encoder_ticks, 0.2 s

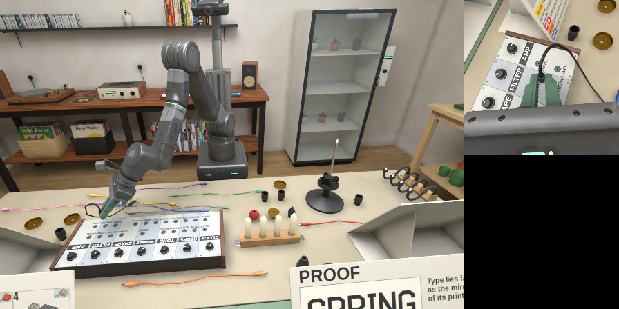R joints 27 45 94 -75 27 106, 549 -386 135, 26 -62 -75, -92 -39 0, 10. Torso joints 455. Base. Camera 1155 0 668, -87 4 -49, 6 100 -2
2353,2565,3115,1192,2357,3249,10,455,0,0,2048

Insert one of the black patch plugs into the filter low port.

2373,2617,3098,1029,2328,3377,0,455,0,0,2048
